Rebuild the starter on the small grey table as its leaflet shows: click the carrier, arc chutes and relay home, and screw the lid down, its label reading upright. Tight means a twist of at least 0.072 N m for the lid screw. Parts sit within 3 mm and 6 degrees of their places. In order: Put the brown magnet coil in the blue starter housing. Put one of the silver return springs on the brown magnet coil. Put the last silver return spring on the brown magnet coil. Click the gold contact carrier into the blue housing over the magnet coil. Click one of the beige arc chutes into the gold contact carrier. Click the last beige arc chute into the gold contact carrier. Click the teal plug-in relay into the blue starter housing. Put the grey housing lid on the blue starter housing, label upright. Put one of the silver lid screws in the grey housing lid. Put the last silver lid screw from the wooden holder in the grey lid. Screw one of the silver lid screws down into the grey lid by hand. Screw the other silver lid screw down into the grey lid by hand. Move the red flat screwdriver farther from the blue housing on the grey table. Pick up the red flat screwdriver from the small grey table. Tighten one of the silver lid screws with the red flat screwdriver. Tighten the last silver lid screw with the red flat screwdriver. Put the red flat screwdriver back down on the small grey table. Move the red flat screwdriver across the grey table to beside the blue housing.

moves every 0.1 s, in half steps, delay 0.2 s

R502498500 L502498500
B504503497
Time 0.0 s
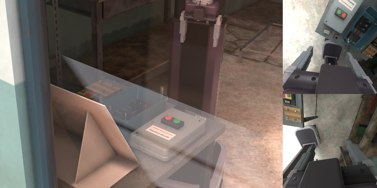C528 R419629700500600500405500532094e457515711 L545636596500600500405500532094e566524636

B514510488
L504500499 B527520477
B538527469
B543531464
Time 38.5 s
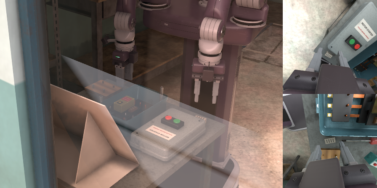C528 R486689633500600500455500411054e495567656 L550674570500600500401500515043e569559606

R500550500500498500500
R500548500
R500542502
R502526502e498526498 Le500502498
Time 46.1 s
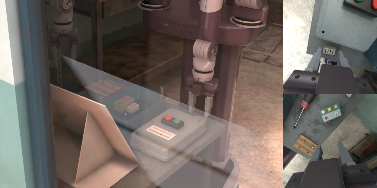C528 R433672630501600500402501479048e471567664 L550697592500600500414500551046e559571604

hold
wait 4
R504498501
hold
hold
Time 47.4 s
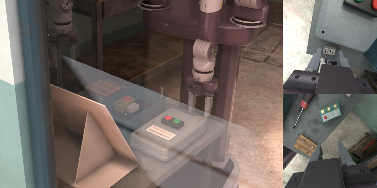C528 R433672630500600500402500480048e471567664 L550698592500600500414500551046e559572604

L504518501
L502508500
hold
L502500502
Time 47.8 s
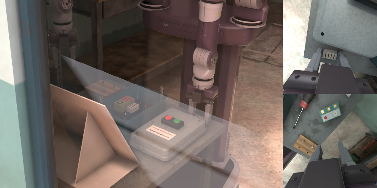C528 R433672630500600500402500480048e471567664 L551704592500600500414500551046e557578602

hold
L502498502500500500460
L502498500500500500460
L502498500500500500462
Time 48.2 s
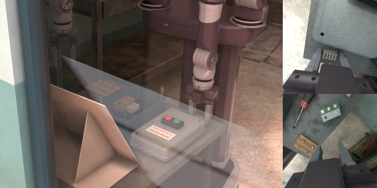C528 R433672630500600500402500480048e471567664 L551705592500600500414500551046e557578602

hold
hold
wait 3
L500474502500506502500
L494448501500516502500
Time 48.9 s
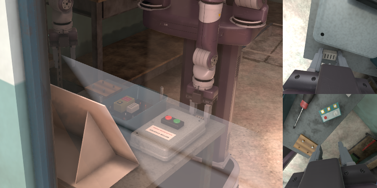C528 R433672630500600500402500480048e471567664 L551705592500600500414500551039e557578602

R502496502 L467428503500540500500
L434424508502562498500
L408432508502574498500
L394444507502578500500
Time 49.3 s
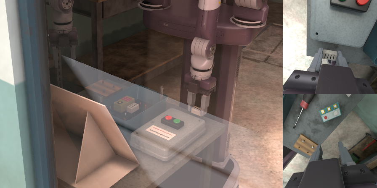C528 R433672630500600500402500480048e471567664 L546694592500600499426500567039e558570606

L385456508500580502500
L381466510500580502500
R502498500 L381474511502578502500
L379478511502578502500
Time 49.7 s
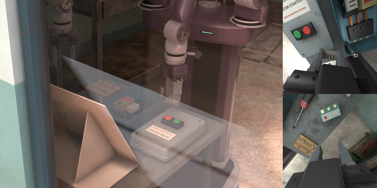C528 R433672630500600500402500480048e471567664 L524683594500600500472500596039e551564616

L376482513500580502500
L376486515500578502500
L384494514500572502500
L399506510500564502500
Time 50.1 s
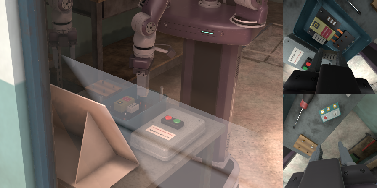C528 R433672630500600500402500480048e471567664 L499679596501600500528500596039e541570621

L436526508500542502500
L471540505500520502500
L491534503499508504500
L498518502
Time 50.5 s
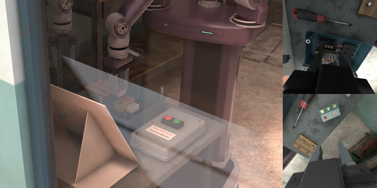C528 R433672630500600500402500480048e471567664 L482682598501600501561499579039e531582624

L502506502
hold
hold
hold
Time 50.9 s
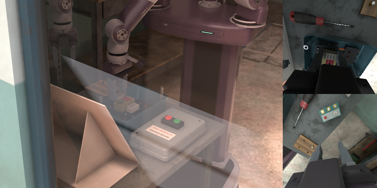C528 R433672630500600500402500480048e471567664 L481686598500600500563500578039e530586624

hold
L504498501
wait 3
L502504500
L502510502
L504514503
L504514503
L502514502
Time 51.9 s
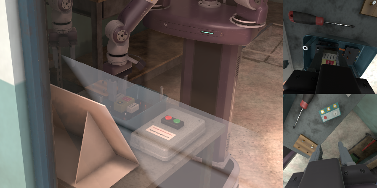C528 R433672630500600500402501480048e471567664 L481688599500600500563500578039e530587623

L502514502
L504516503500500498500
L506512503
L506512503500500500500
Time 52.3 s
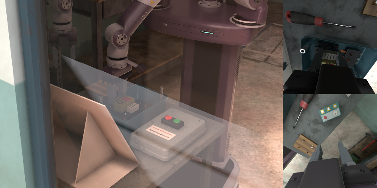C528 R433672630500600500402500480048e471567664 L481690599500600500563500578039e529589623

hold
hold
L506504503
L506498503500500498514
L506496503500500498508
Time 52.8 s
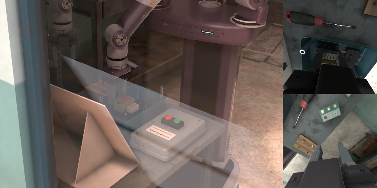C528 R433672630500600500402500480048e470567663 L480691599500600500563500578039e529590623

L504492501
hold
hold
hold
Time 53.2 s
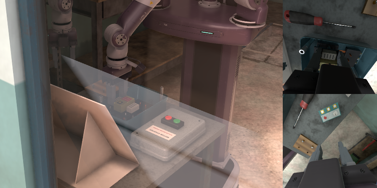C528 R433672630500600500402501480048e471567664 L481690599501600500563499578047e529589624

hold
hold
R503498482500524502505 L502476502
R502502462500550502500 L504454501
R503512446500570500500 L514438490500496502500
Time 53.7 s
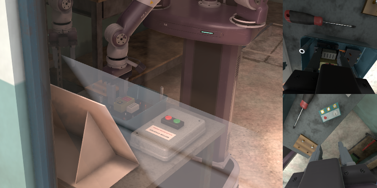C528 R433672629500600500401500486050e471567663 L481689599501600500563499578047e529588624

R504522438500582500504 L528434476500490500500
R504530436498588500500 L550444451500482500500
R503538440498590502500 L572460430502476500500
R504548448498590502500 L586480416502472500500
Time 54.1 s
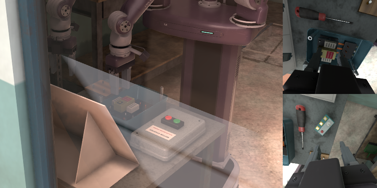C528 R433677617501600501409500541057e470574655 L486677594500600500557500582047e535577622

R504552460498588502500 L591490413500472500500
R503548478498570500500 L593492413500472498500
R502536490498550500505 L591490413500474498500
R502522498498532502500 L588494417500474500500
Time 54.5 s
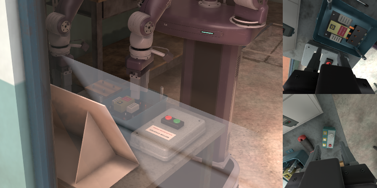C528 R433686609500600501443500582057e469583650 L501674578499600500543500590047e542573615

R502512500500518502500 L581498424498476500500
R504504503500506500497 L562500441498482498500
R502500500 L541500458498488498500
L522500475500492500500
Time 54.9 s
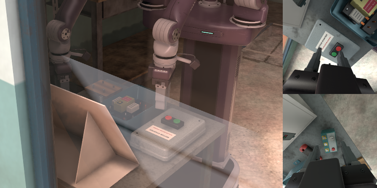C528 R433691608500600500461500592062e468587648 L518673562499600501526500597047e552572605

L510498487
L505498495
hold
hold
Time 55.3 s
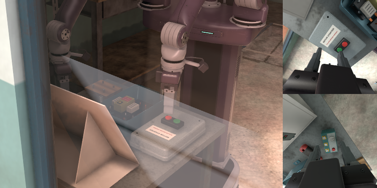C528 R433691608500600500461500592059e467588648 L522673557500600501522499598047e555574602

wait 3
L502498502
hold
hold
R501518504500502502500
R501540504
R501548504
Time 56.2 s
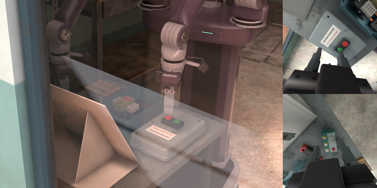C528 R433691608500600500461500592059e468588648 L522673557500600501522499598047e555574602

R502544502
R502528502
R502510500
hold
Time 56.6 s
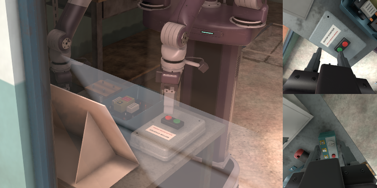C528 R433700609500600500462500592059e466594647 L522673557500600501522499598047e555574601

L502498502
R502498502500500500460
R502498502500500500460
R502498502500500500460
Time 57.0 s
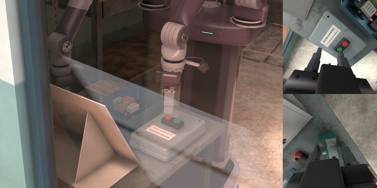C528 R433701608500600500462500592056e466596646 L522673557500600501522499598047e555574602

R502498502500500500490
R502498500500500500490
R502498500500500500490
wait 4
R506474501498494500500
R516450501498484500500
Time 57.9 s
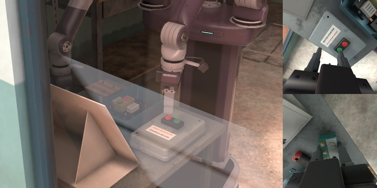C528 R433701608500600500462500592043e466596646 L522673557500600501522499598047e555574602

R547432499500458500500
R579428502502432500500
R599430503502418500500
R608438507502414498500
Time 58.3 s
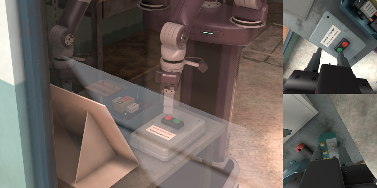C528 R437694608500600499449500586043e469587647 L522673557500600501522499598047e555574602

R612448508502414498500
R614456506502414498500
R619462505500414498500
R623468505500414498500
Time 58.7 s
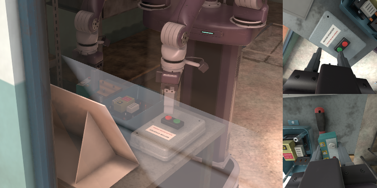C528 R461680609499600500406499535043e486569650 L522673557500600501522499598047e555574602

R623482505502414498500
R620500507502412498500
R610528507500414498500
R596550505500418498500
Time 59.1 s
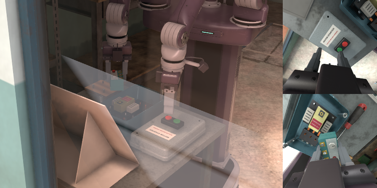C528 R483675610499600500402499482043e497564651 L522673557500600501522499598047e555574601

R564556504500436498500
R532548503500456498500
R512532502498474498500
R504516503498486500500
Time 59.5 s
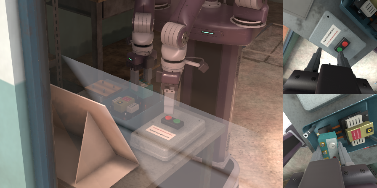C528 R501684610499600501426500433043e507568647 L522673557500600501522499598047e555574601

R499508504498492500500
R502506502500492500500
R502504502
R500500500
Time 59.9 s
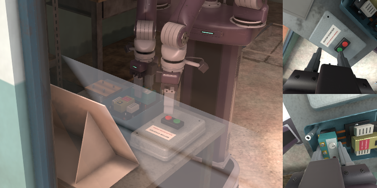C528 R503689611500600500436500423043e507572645 L522673557500600501522499598047e555574602

hold
hold
hold
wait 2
R500498502
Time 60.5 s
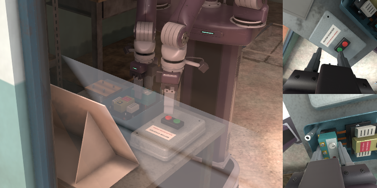C528 R503690611500600500437500422043e507572644 L522673557500600501522499598047e555574602

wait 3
R498502502
R496508501
R496514501
R500516502
R502516502
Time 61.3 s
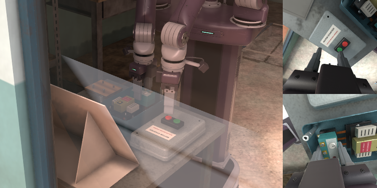C528 R502691610500600500437500422043e507573644 L522673557500600501522499598047e555574602

R502514502
R502512502
R502512502
R502514502
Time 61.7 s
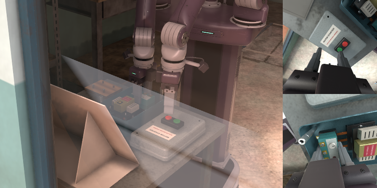C528 R502695611500600500437500422044e506576643 L522673557500600501522499598047e555574602

hold
hold
R501506504
R501502504500500500514
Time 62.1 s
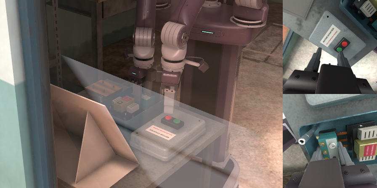C528 R502695611500600500437500422043e506576642 L522673557500600501522499598047e555574601

R501500504500500500509
hold
hold
hold
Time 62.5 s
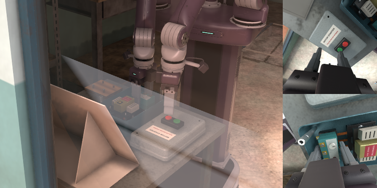C528 R502695611500600500437500422052e506576643 L522673557500600501522499598047e555574601

hold
hold
R500474502 L504500515498476500510
R497450504 L507504530498450500525
R485430508500506500500 L512508542500428500500
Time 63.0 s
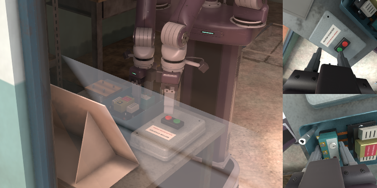C528 R502695611500600500437500422052e506574643 L522673557500600501520499598047e555573602

R468426511500516500500 L515516545500416500512
R436434518500526500500 L513526543500412500500
R406450530502532500500 L512534538500412500500
R389468539502536500500 L506534525502424500500
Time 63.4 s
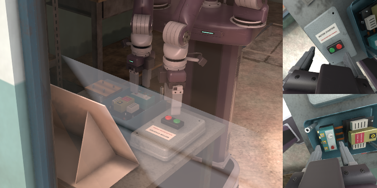C528 R498681612500600499431499427052e503564651 L525676565500600500468500595084e555570605

R382478540502536500500 L504530515502438500500
R382484542502536502500 L501520506500460500500
R380486542502536502500 L502510502500480500500
R382488542500536502500
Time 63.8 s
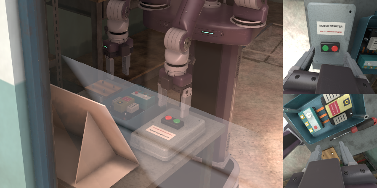C528 R478675619501600500417500444052e494561656 L526683569500600500428500570084e554572605

R389492539500534502500
R416496531502526502500
R446496522502516502500
R470498511502510502500
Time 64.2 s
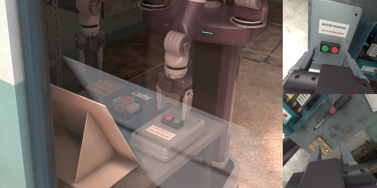C528 R451673628501600499405501468052e479562662 L526684570500600500422500563084e554573604

R485498506
R493498503500502502500
hold
hold
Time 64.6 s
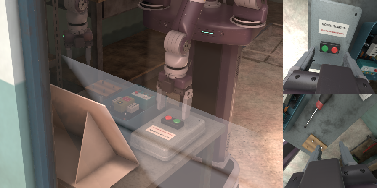C528 R446673630501600500403501474052e477563663 L526684570500600500422500563084e554573604

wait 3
R502498500
hold
hold
L502518502500498500500
L502538502
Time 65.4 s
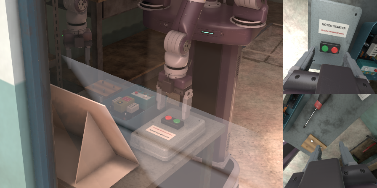C528 R445673630500600500403500474052e477562663 L526684570500600500422500563084e554573604

R502498500 L502548502
L502542500
L502526500
L502510502
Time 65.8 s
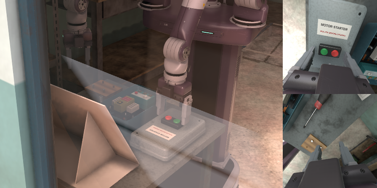C528 R445673630500600500403500475052e477562663 L526691570500600501422500562084e552578603

L502500502
hold
hold
L502498500500500500460
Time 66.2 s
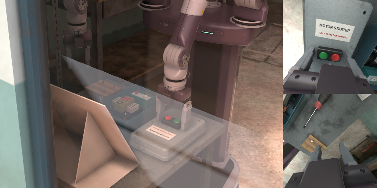C528 R445672630500600500403500474052e477562663 L526694570500600500422500563084e552581602

L502498500500500500460
L502500502500500500460
L502498502500500500490
L502498502500500500490
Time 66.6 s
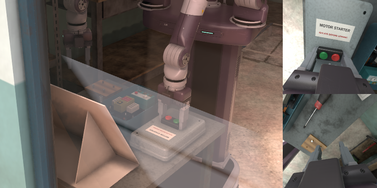C528 R445673630500600500403500474052e477562663 L526694570500600500422500563068e552581602

L502498502500500500490
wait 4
L502474500
L500444502
L491412509498500502500
L482394522
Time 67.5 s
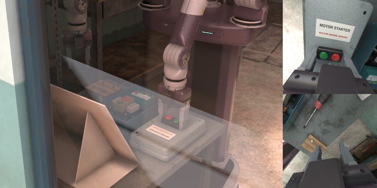C528 R445673630500600500403500475052e477563663 L526693570500600501422500563068e552580602

L468388537
L453396555
L438420571
L428444584
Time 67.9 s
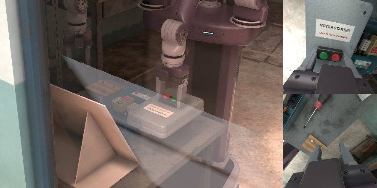C528 R445672630500600500403500475052e477562663 L521671575500600500422500562068e554563613

L421466589
L421484591
L431502578
L446516562
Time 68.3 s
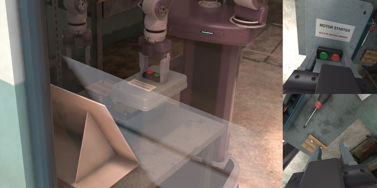C528 R445673630500600500403500474052e477562663 L506662592500600500422501562068e548559625

L470520536
L490516515
L499506504
hold
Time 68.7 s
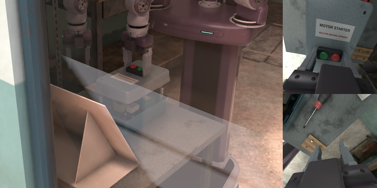C528 R445673630500600500403500474052e477563663 L497665603500600500422500562068e543562628

hold
hold
L500502500500500500500
L500512500
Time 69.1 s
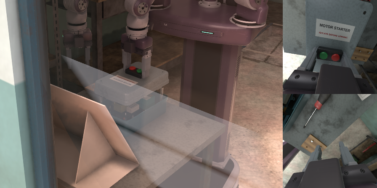C528 R445673630500600500403500474052e477562663 L496666603500600500422500563068e542563628

L502524502
L502532502
L502534500
L502532498
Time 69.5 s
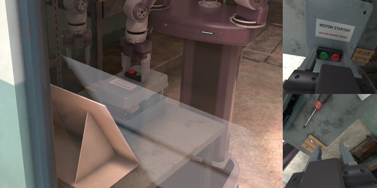C528 R445673630500600500403500475052e477562663 L496671603500600500422500563068e541565628

L504528501
L504522501
L504516503
L504512503
